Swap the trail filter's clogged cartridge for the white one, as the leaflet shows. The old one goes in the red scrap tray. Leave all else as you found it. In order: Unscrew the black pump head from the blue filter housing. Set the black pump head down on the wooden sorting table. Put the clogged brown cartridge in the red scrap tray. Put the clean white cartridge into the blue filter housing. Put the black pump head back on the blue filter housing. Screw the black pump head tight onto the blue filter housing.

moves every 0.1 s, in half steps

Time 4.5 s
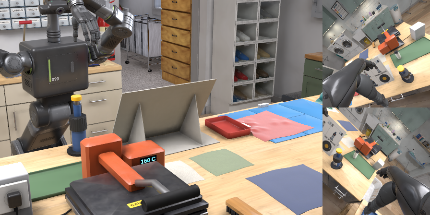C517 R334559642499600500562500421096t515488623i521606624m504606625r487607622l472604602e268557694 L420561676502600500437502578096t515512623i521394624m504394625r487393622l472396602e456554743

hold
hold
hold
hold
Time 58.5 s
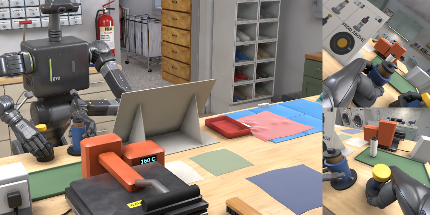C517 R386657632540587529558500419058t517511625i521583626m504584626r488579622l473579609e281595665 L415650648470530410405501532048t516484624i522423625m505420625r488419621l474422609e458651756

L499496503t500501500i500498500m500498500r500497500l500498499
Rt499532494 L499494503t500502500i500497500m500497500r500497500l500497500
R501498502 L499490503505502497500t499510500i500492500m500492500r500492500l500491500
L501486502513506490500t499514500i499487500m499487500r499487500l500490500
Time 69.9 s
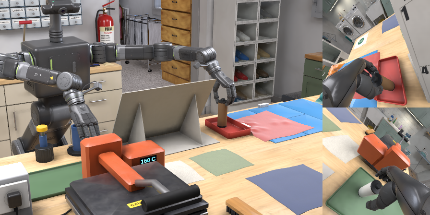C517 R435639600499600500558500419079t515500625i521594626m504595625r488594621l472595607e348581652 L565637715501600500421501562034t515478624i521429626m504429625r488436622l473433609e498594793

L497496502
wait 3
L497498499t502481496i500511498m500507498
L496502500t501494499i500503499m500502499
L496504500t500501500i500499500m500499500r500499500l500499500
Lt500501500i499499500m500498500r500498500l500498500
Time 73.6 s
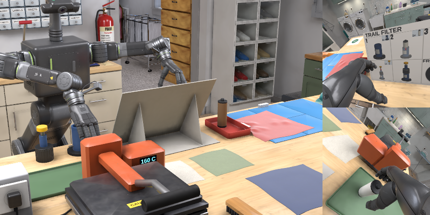C517 R435639600499600500558500419079t515500625i521594626m504595625r488594621l472595607e349581653 L502622713484593467415504553089t515505624i521402626m504401626r487401621l473405607e496593821

L363522454467492519500e505512481
L366522450465492520500
L370526445464492521500
L371528443462492522500
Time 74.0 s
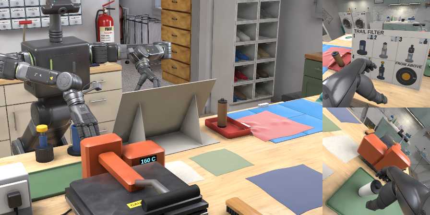C517 R435639600499600500558500419079t515500625i521594626m504595625r488594621l472595607e348581652 L477626702475580445412505547089t515505624i521402626m504401626r487401621l473405607e497597815

L374530441461490520500e508550413
L376530440463490519500e502558395
L376530437463490519500
L375530435461490520500
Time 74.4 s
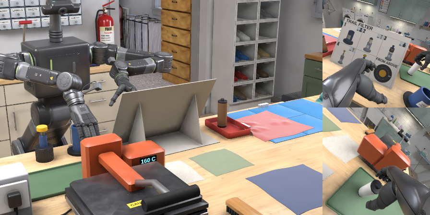C517 R435639600499600500558500419079t515500625i521594626m504595625r488594621l472595607e348581652 L452632689470560426408504540088t515505624i521402626m504401626r487401621l473405607e498608795

L376532437463490519500
L379532438464490518500e426640390
L390532436468492516500e406646411
L401532432473494513500e394636432
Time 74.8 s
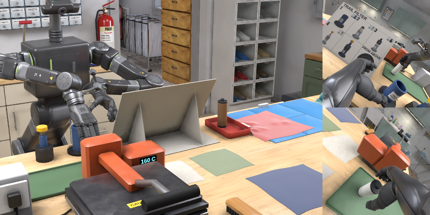C517 R435639600499600500558500419079t515500625i521594626m504595625r488594621l472595607e348581652 L430638675469538413406501534088t515505624i521402626m504401626r487401621l473405607e485634773

L422534425480494509500e398608446
L441536421487496505500e407578454
L460540417
L471538417
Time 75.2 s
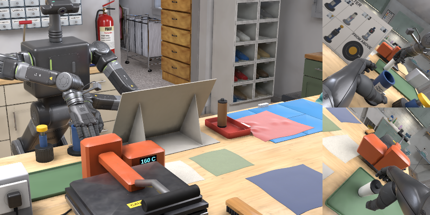C517 R435639600499600500558500419079t515500625i521594626m504595625r488594621l472595607e348581652 L418645659470530409405501532088t515505624i521402626m504401626r487401621l473405607e466650763

L480530429
L484522444
L490512467e483494475
L495504482
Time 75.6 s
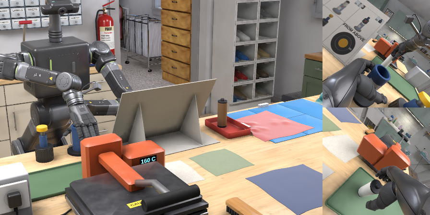C517 R435639600499600500558500419079t515500625i521594626m504595625r488594621l472595607e348581652 L415649649470530409405501532088t515505624i521402626m504401626r487401621l473405607e459651756

L499500494
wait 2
L501498502
hold
Rt500504500i500497500m500495500r500494500l501496502 Lt500495500i500504500m500504500r500505500l499506502
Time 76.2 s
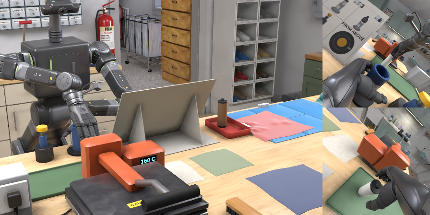C517 R435639600499600500558500419079t515500625i521594626m504594625r488594621l472595607e348581652 L415650648470530409405501532088t515505624i521402626m504401626r487401621l473405607e459651755

Rt500510500i500491500m500489500r500489500l501490502
Rt500511500i500490500m500488500r500488500l500489502 Lm500504500r500505500l499506502
Rt500511500i500490500m500488500r500488500l500489501 Lt500496500i500503500m500504500r500505500l499503500
Rt500510500i500490500m500488500r500488500l500488500 Lt500496500i500503500m500504500r500505500l499500499
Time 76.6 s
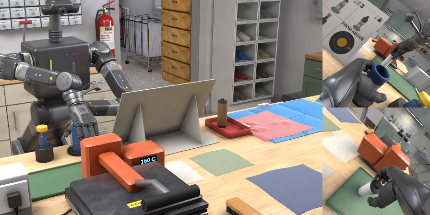C517 R435639600499600500558500419054t515512625i521582626m504580625r488579621l473582609e348581652 L415650648470530409405501532077t515499625i521407626m504407626r487408621l473417611e459651755

Rt500510500i500489500m500488500r500488500l500488500 Lt500496500m500504500r500505500l499498499
Rt500509500i500488500m500488500r500490500l500490500 Lt500496500i500503500m500505500r500505500l499497498
Rt500510500i500494500m500495500r500495500l500495500 Lt500496500i500503500m500505500r500505500l499497498
Rt500498500i500496500m500499500r500497500l500497500 Lt500496500m500505500r500505500l499495498
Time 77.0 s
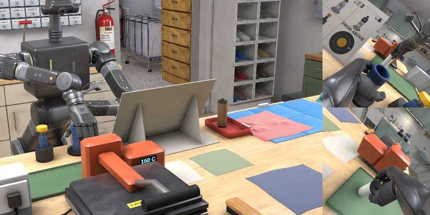C517 R435639600499600500558500419037t515520625i521573626m503571626r488568621l473570609e348581652 L415650648470530409405501532067t515494625i521411626m504412626r488414621l473418611e459651755

Rt501512497i500493498m501497498r500497500l500497500 Lt500496500i500503500m500505500r500505500l499492498
Rt502526492i500485496m501492497 Lt500496500i500503500m500505500r500505500
Rt503538486i499480494m501489496 Lt500496500m500505500r500505500
Rt502529491i499483495m500491497 Lt500496500i500503500m500505500r500499500
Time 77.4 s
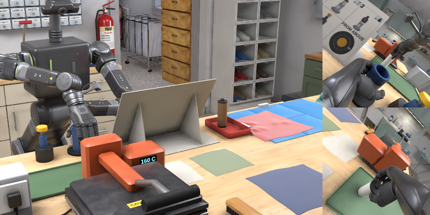C517 R435639600499600500558500419034t515522624i521572626m504570625r488566621l472568609e348581652 L415650648470530409405501532058t515490625i521414626m504418626r488419622l472410609e459651755

Rt502524493i499485496m500492497 Lt500496500i500503500m500506500r500499500
Lt500496500i500503500m500506500
Rt502522494 Lt500496500i500504500m500501500
Lt500496500i500504500
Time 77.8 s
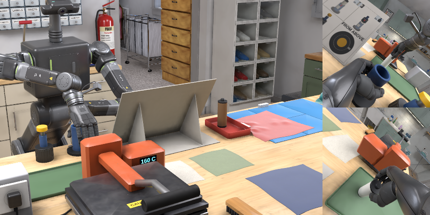C517 R435639600499600500558500419035t515522624i521572626m503571625r488566621l472568609e348581652 L415650648470530409405501532051t515486625i521417626m504422626r487417621l472410609e459651755

Rt502521495i499485497m501492498 Lt500496500i500504500
Rt501520495 Lt500496500i500505500
Ri500486497 Lt500501500i500506500
R502492503 Li500506500
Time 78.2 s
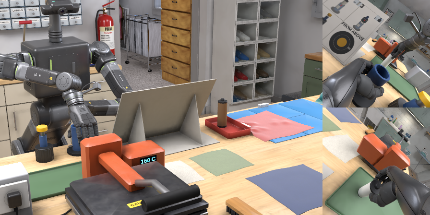C517 R435639600499600500558500419035t515522624i521572626m504571625r488566621l472568609e348581652 L415650648470530409405501532047t515484625i521423626m504420626r487417621l472410609e459651755

R504480502 L501500502t500500499i500502499m500501499
R501460506 L501502502t501486498i500507499m500505499r500502500
R496432514 L500504504t502471493i499514497m500508498r500504500l500501500
R488408532 L500504504t503461488i499520495m500511497r500505500l500502501
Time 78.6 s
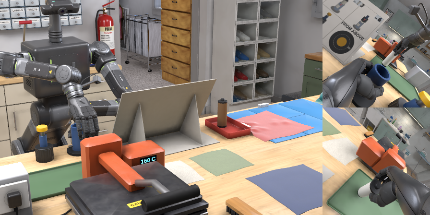C517 R435630601500600500558500418035t515522624i522572626m504571625r488566621l472568609e348579653 L415650648470530409405501532042t516481624i521425625m504422625r487419622l473411609e458651755

R479396556t502524493i499484496e464440509 L502506503t503464488i499520495r500505500
R471396579t503527492i498483495m500491497e450434513 L502508503t502464488i499522494m500512497r500506499l500502501
R464398590t503528491i498482495m500490497e446436515 Ll500501500
R460412599t503531490i499479494m501487496r500499500l500499500e444446516
